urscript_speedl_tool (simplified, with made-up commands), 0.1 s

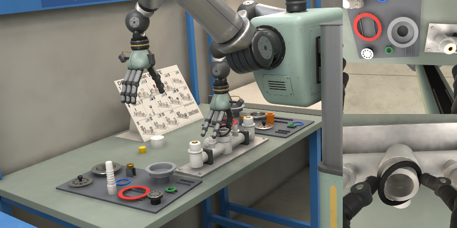R 151 537 1763, 0 100 0, -62 0 -78, 49, tips 0 -34 145, 23 100 132, 0 32 147, -23 103 129. L -114 325 1545, 0 100 0, 68 0 73, 126, tips 0 76 145, 23 -74 147, 0 -74 147, -23 -74 147. Base. Camera 641, -2 25 97, 100 9 0

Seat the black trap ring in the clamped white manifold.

right: speedl(in_tool([0.002, 0.003, -0.078, 0.00, 0.00, 0.00]), a=5)
right: rq_move(157)
right: set_thumb([0.000, 0.000, 0.000])
right: set_index([0.000, 0.000, 0.000])
right: set_middle([0.000, 0.000, 0.000])
right: set_ring([0.000, 0.000, 0.000])
left: speedl(in_tool([0.000, 0.000, 0.000, 0.00, 0.00, 0.00]), a=5)
left: rq_move(0)
left: set_thumb([0.000, 0.000, 0.000])
left: set_index([0.000, 0.000, 0.000])
left: set_middle([0.000, 0.000, 0.000])
left: set_ring([0.000, 0.000, 0.000])
set_base([0.000, 0.000, 0.00])
